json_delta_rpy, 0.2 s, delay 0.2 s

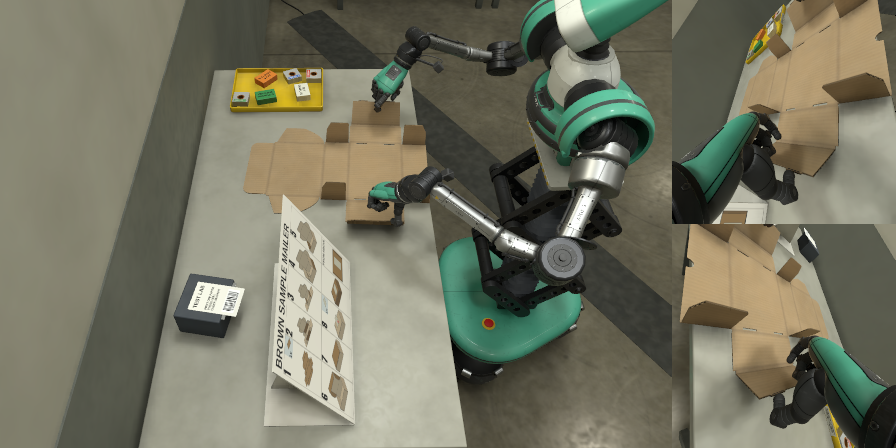R 468 -252 65, 13 -14 -98, 67 75 -2, 34, tips 14 14 109, 15 81 112, 6 44 74, -10 40 66, -22 39 59. L 495 193 65, 14 13 -98, -58 82 2, 34, tips 14 -14 109, 15 -81 113, 6 -44 74, -10 -40 66, -21 -39 60. Base. Camera 618 1160 1208, 0 -63 -77, -100 0 0

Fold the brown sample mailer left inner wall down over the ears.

{"right": {"position": {"x": -4.8, "y": -5.2, "z": 31.2}, "rotation": {"roll": 6.8, "pitch": 1.0, "yaw": 4.3}, "grip": 0.33, "thumb": {"thumb_x": -0.9, "thumb_y": -2.1, "thumb_z": 1.7}}, "left": {"position": {"x": -5.0, "y": 6.1, "z": 31.1}, "rotation": {"roll": -6.6, "pitch": 1.7, "yaw": -4.4}, "grip": 0.32, "thumb": {"thumb_x": -0.3, "thumb_y": 1.4, "thumb_z": 1.6}}}
